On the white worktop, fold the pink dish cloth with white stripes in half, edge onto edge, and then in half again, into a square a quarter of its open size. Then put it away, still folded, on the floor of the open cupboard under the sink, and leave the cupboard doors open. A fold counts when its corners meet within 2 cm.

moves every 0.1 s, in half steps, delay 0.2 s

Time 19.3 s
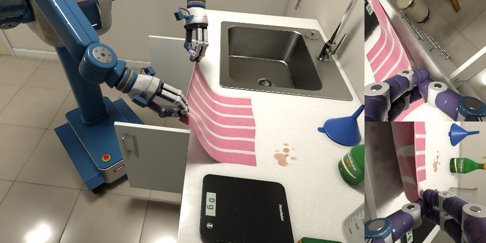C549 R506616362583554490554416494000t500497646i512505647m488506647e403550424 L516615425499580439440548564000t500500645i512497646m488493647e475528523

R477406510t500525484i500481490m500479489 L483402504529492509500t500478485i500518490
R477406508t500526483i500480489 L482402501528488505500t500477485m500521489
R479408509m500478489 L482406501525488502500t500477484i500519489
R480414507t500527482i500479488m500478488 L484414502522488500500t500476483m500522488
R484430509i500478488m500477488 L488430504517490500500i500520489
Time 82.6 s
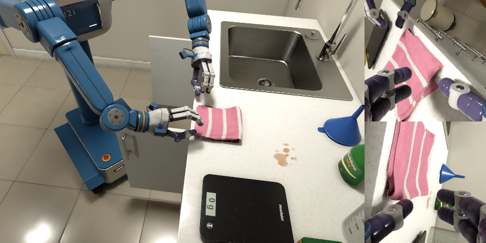C549 R516640369593531519528406520027t500477646i512521646m488521647e409578410 L524642412504557418460576551030t500524645i512477646m488477647e493544507

R476494495
hold
hold
hold
R483482506496496500500 L505496493505498498500t500505500i500495500m500495500
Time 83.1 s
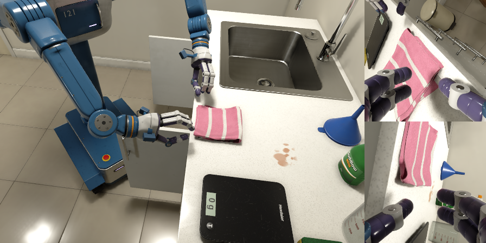C549 R510640364593531519527406520027t500477646i512521646m488521647e406577407 L524642412504557418460576551030t500524645i512477646m488477647e493544507

R467464502493488501500 L513494479510496496500
R450446495490482504500 L516492470515496495500m500496500
R438440492488478508500 L515492467517494494500
R431438494487476510500 L516494470517494494500
R426440496488476513500 L518498471515494495500
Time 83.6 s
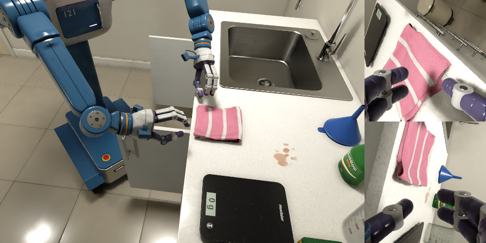C549 R505634363591534524527407526027t500477646i512521646m488521647e403572406 L527641408507562422460573555039t500529645i512473646m488473647e489543502

R423448497490478515500 L522502468512496496500
R419452498490480515500 L526506463510498497500
R417458497491482516500 L526512463
R417462497493484519500 L527518466
R416466499492486520500 L516518481
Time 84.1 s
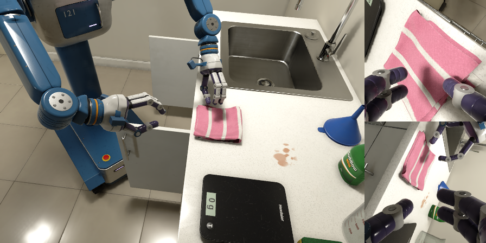C549 R487620361581546536530414541027t500477646i512521646m488521647e392560403 L534641398512572432461567564040t500529645i512472646m488472647e484546490

R415464498492486520500 L504518495
R415464498492488520500 L497512503
R413466495492488520500 L496508505
R414470493494490521500
R412470493494492521500 L493504506
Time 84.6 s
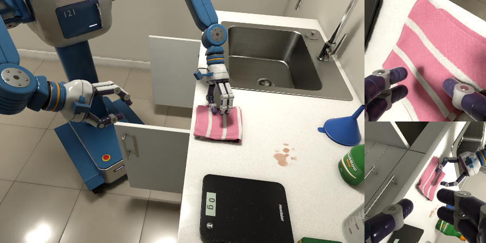C549 R466611359568561541538423552027t500478646i512521646m488521647e380551403 L538646392512573432461566564040t500529645i512472646m488472647e487553485

R412472495494494521500 L489502506
R412472495495494522500 L483500506498500499500t500501501
R414474493495494522500 L474500507t500502501
R418476495494496521500 L467502508t500502501
R432482497495498517500 L462502508t500503501
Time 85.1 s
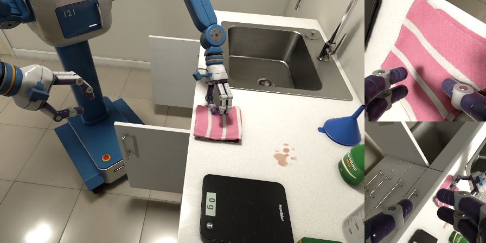C549 R444605357553574542546434559027t500478646i512521646m488521647e369545404 L537646392512572432461567564038t500528645i512472646m488472647e486553485

R449484499497500514500 L458502509
R471492501 L458502509
L462502508t500504501
R496500505 L471502508
L477500508
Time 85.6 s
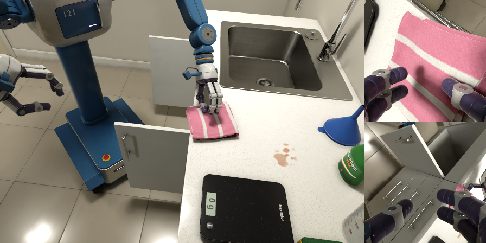C549 R429601355542581540553442562027t500478646i512521646m488521647e362542406 L529646393512572432461567563039t500528646i512472646m488472647e481549484

L480486511497500501500
L483472515
L483472521494498500500t500501500
R496498505500500500500 L481484527490498498500t500499499
L477494530490498498500t500498499
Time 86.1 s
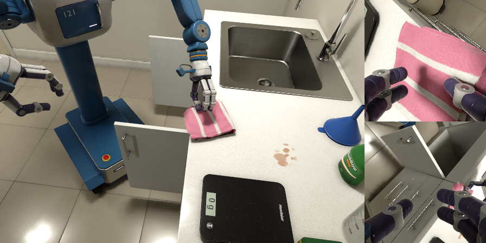C549 R429601355542581540553442562027t500478646i512521646m488521647e362542406 L524643395512572431461567563042t500531646i512472646m488472647e477545485

L477500530490498498500
L477502530488496497500
L477502532488496497500
L472500536486496497500
L468502541484496496500
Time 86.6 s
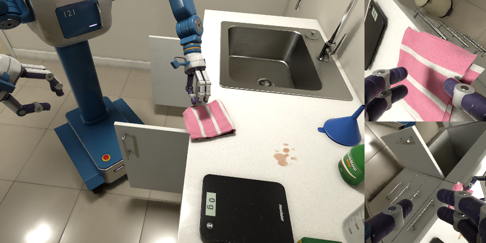C549 R429601355542581541553442562027t500478646i512521646m488521647e363542406 L520641401515565426460573556040t500530645i512472646m488472647e476540490

L472502538484496496500
L478502534488496497500
L485502522
L492500510498498499500
hold
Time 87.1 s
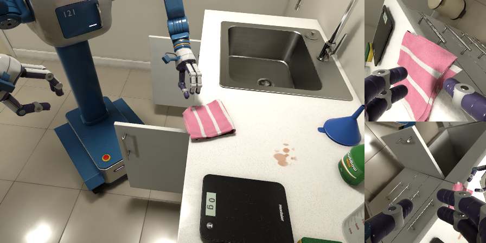C549 R429601355542581540553442562027t500478646i512521646m488521647e363542405 L514641409520555419461580544040t500529645i512472646m488472647e476538494

hold
L501502496
L505508487
L506514479
L508518475
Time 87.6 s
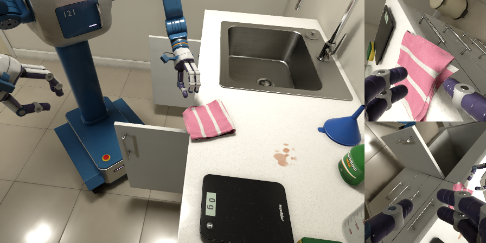C549 R429601355542581540553442562027t500478646i512521646m488521647e363542406 L514642410521554419460581543040t500529645i512472646m488472647e476538493

L507522477
L505524483
L504526491
L504526495
L503522499
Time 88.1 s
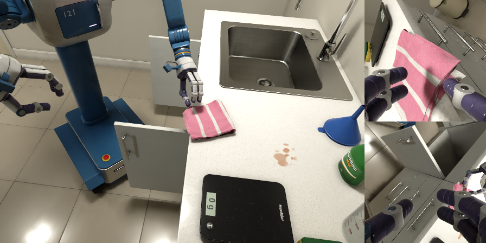C549 R429601355542581540553442562027t500478646i512521646m488521647e362542406 L516647403521554419460581544040t500529645i512472646m488472647e476544486

L500518500
L499510502
L497506501
hold
hold
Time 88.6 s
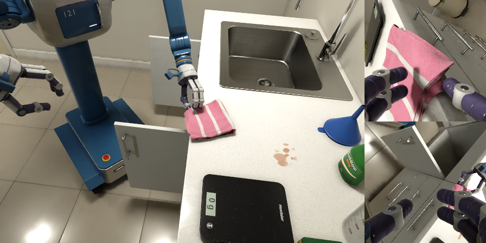C549 R429601355542581540553442562027t500478646i512521646m488521647e362542406 L517653402521554419460581544040t500529645i512472646m488472647e479548483

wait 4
L495496502
hold
L497498503
hold
hold
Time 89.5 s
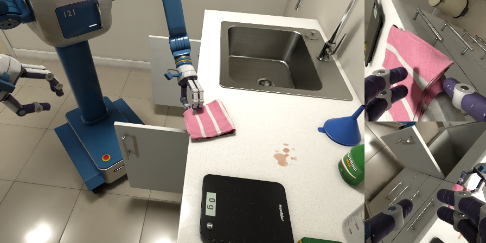C549 R429601355542581540553442562027t500478646i512521646m488521647e363542406 L517653402521554419460581544040t500529645i512472646m488472647e479548483

hold
L496498499
L496498494
L496500488
L495500485
L495500485
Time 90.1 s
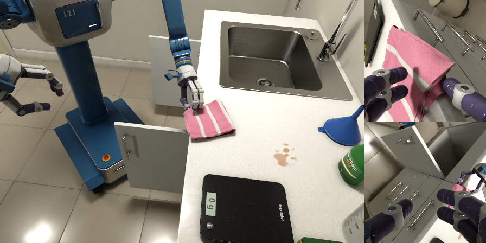C549 R429601355542581540553442562027t500478646i512521646m488521647e362542406 L517653401521554419460581544040t500529645i512472646m488472647e478549482

L496498490
L496498494
hold
hold
hold
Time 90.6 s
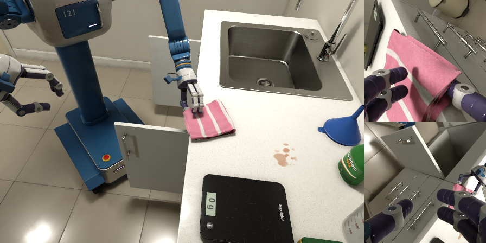C549 R429601355542581540553442562027t500478646i512521646m488521647e362542406 L517653397521554419460581544040t500529645i512472646m488472647e476550479

L494494504
L490488503
L488482502
L486480503
L488478504
L490478503
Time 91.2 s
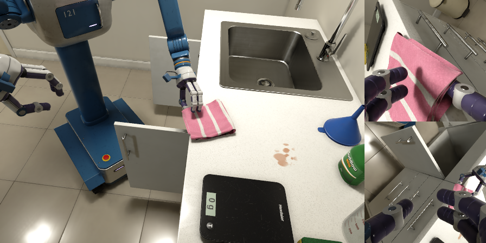C549 R429601355542581540553442562027t500478646i512521646m488521647e363542406 L515651397521554419460581543040t500529645i512472646m488472647e475548479

L493478501
L497480501
hold
hold
hold
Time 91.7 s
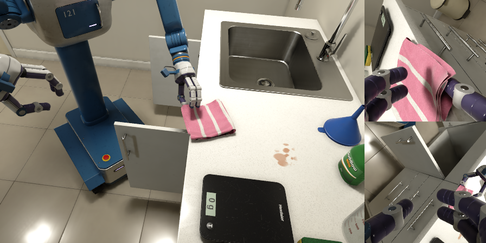C549 R429601355542581540553442562027t500478646i512521646m488521647e363542406 L514646397521554419461581544040t500529645i512472646m488472647e471545481

hold
L495500502t500495500i500505500m500505500
L494500504
L493502506t500495500m500505500
L493504506t500495500i500505500m500505500
Lt500495500i500505500m500505500
L496504505t500495500m500505500
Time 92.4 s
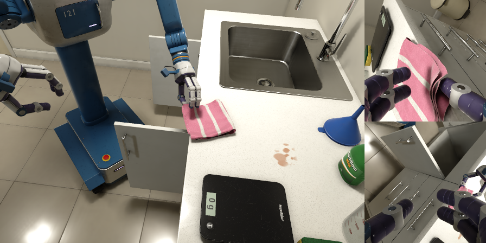C549 R429601355542581540553442562027t500478646i512521646m488521647e362542406 L514646397521554419460581544032t500525645i512476646m488476647e471545481

L493504506t500495500i500505500m500505500
L493504506t500495500i500505500m500505500
L493504506t500495500m500505500
L493504506t500495500i500505500m500505500
L493504506t500495500i500505500m500505500
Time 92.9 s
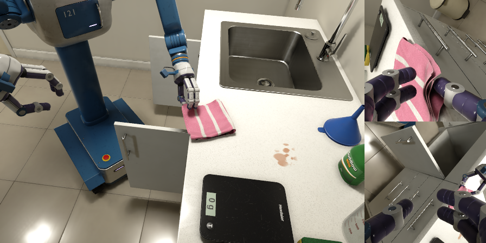C549 R429601355542581540553442562027t500478646i512521646m488521647e362542406 L513648398521554419460581544018t500518645i512482646m488483647e471545481

L494504504t500495500i500505500m500505500
L496504505t500495500i500505500m500505500
L496502505t500495500i500505500m500505500
L496500505t500495500i500505500m500506500
Lt500495500i500505500m500506500
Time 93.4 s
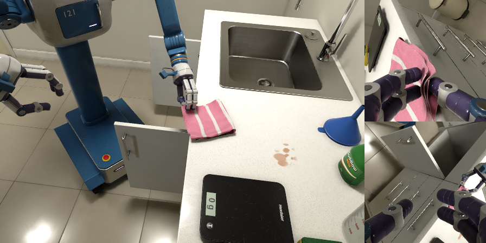C549 R429601355542581540553442562027t500478646i512521646m488521647e362542406 L513649399521554419460581544004t500511645i512489647m488490647e472546480

Lt500494500i500506500m500507499
Lt500498499i500506499m500508498
Li500508499m500507498
Lt500489495i500508496m500509496
Lt500476488i500516491m500518491
Lt500466479i500524485m500526485
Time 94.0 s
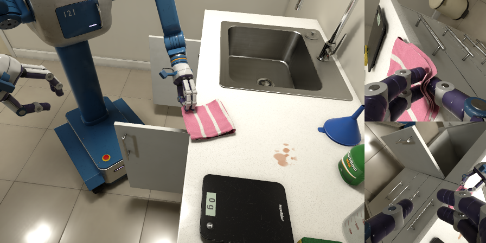C549 R429601355542581540553442562027t500478646i512521646m488521647e362542406 L513650399521554419460581544000t500510647i512494648m488494648e472546480

Lt500464476i500527484m500528483
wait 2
L500492500
L505480498
L514466497
L518456499
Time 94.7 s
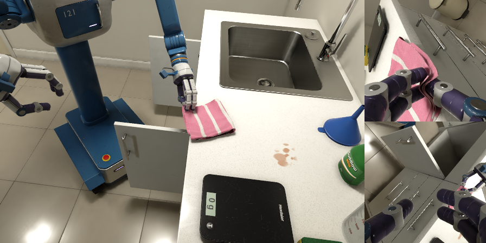C549 R429601355542581540553442562027t500478646i512521646m488521647e362542406 L513649399521554419461581544000t500507646i512494647m488495648e472546480

L522452500
L523454501
L520460504
L514472508
L508482507
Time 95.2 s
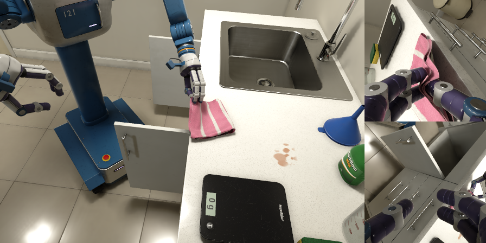C549 R429601355542581540553442562027t500478646i512521646m488521647e363542406 L519638398521554419460581544000t500507646i512494647m488495648e473541487

L502492505
hold
hold
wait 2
L490508504
L484518509
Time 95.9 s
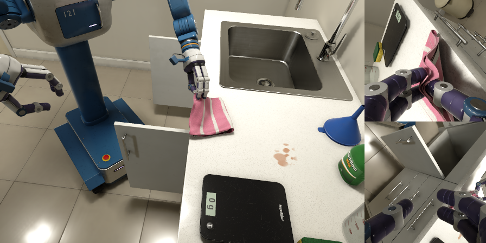C549 R429601355542581540553442562027t500478646i512521646m488521647e362542406 L521635398521554419460581544000t500507646i512494647m488495648e475539490

L477526510
L473530513
L473530513
L477524510
L484514507
